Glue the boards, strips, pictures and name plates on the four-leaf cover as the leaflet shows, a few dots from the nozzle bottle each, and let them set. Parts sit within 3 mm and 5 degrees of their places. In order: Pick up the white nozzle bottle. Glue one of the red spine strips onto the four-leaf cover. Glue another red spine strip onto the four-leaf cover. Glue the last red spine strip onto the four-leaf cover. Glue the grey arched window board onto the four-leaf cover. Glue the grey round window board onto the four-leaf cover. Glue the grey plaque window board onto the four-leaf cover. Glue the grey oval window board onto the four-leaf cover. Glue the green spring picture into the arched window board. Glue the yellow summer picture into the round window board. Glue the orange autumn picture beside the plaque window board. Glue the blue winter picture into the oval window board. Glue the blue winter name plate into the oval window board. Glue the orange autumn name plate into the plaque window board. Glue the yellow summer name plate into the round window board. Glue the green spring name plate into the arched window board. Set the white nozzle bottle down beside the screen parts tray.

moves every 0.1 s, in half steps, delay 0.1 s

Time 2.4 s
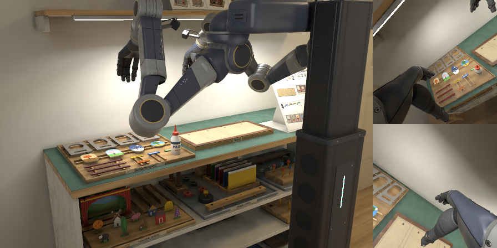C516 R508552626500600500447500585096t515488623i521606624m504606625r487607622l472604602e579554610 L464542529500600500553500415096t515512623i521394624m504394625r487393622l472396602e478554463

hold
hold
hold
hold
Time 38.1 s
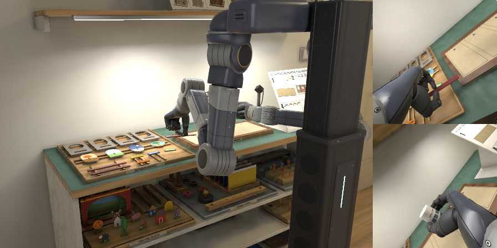C516 R545588622409514539540500592033t515520624i524568626m506568625r490543556l478541551e639586527 L495604574500600500552500415001t519466607i519445608m506456564r490458557l479459552e522593487

L504498502500504500500
L507498502502510499500
L510500503502518499500
L508498504501522502500
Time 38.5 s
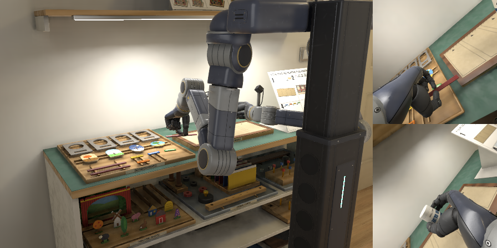C516 R545588622409514539540500592033t515520624i524568626m506568625r490543556l478541551e639586527 L496604575501600500548500412001t519466607i519445608m506456564r490458557l479459552e522593486

L509498506501524502500e495500504
L512498506500524500500
L511498504500524500500
L510498503500520500500
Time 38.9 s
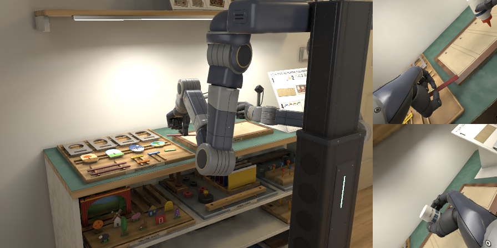C516 R545588622409515539540500592033t515520624i524568626m506568625r490543556l478541551e639586527 L498603576500600500531500405001t519466607i519445608m506456564r490458557l479459552e522593488

Rt502509499i499494499 L507498502500516500500
L504498502500510500500
L503498500500506500500
Le494496495
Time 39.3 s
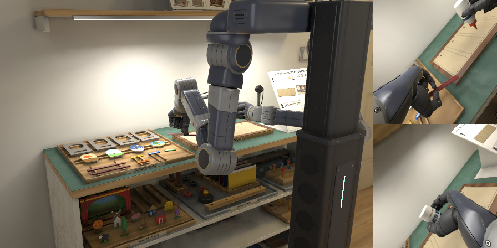C516 R545588622409514539540500592033t515519624i524568626m506568625r490543556l478541551e639586527 L499603577500600500520500402001t519466607i519445608m506456564r490458557l479459552e523594490

hold
hold
R500504497
R502510499
